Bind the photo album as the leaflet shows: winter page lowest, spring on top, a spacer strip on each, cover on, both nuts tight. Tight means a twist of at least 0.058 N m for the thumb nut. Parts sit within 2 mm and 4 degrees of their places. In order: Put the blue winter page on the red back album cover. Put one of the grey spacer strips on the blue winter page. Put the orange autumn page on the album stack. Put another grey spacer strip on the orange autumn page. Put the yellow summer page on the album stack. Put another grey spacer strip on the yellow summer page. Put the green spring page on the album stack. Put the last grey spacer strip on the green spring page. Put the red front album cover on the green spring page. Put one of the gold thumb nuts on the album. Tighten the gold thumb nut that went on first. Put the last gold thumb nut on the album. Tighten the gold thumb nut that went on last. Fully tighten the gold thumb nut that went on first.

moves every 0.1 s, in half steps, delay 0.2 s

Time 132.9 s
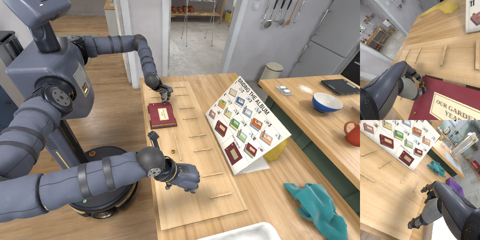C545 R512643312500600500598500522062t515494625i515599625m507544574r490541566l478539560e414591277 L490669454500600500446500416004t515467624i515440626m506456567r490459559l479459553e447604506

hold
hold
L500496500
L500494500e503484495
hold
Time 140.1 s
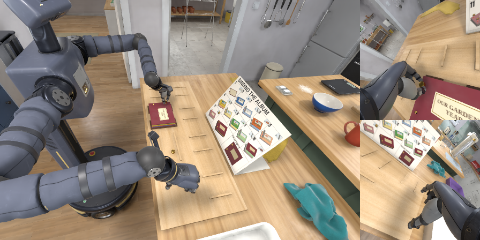C545 R512643312500600500598500522062t515494625i515599625m507544574r490541566l478539560e414591277 L490668454500600500446500416004t515467625i515440626m506456567r490458559l479459553e447603506

L498508501
L498508501
L500500500
L500498500
hold
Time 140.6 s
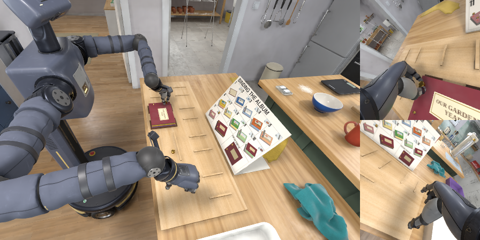C545 R512643312500600500598500522062t515494625i515599625m507544574r490541566l478539560e414591277 L490669454500600500446500416004t515467625i515440626m506456567r490458559l479459553e447604506

hold
hold
hold
L498498501t502493498
L498494501
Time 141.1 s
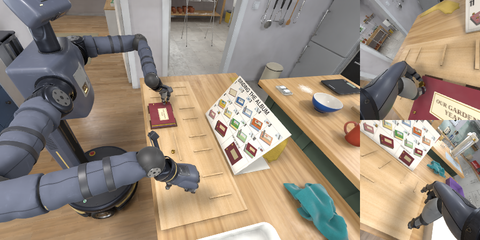C545 R512643312500600500598500522062t515494625i515599625m507544574r490541566l478539560e414591277 L490669454500600500446500416004t515467625i515440626m506456567r490458559l479459553e447604506

hold
hold
hold
L500496500
L500492500e503484497
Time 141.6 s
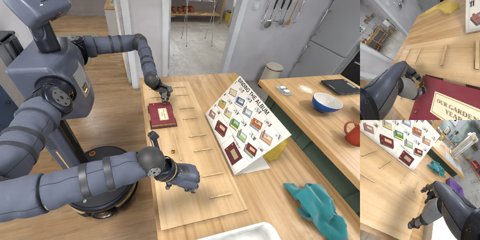C545 R512643312500600500598500522062t515494625i515599625m507544574r490541566l478539560e414591277 L490668454500600500446500416004t516467625i515440626m506456567r490458559l479459553e447603506

Le501484496
hold
hold
hold
hold
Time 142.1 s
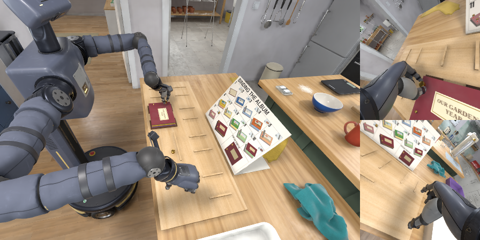C545 R512643313500600500598500522062t515494625i515599625m507544574r490541566l478539560e414591277 L490667454500600500446500416004t516467625i515440626m506456567r490458559l479459553e448601505

L501500504
L503502505
L503504503
L501506502
L500506500
L500506500
L498506501
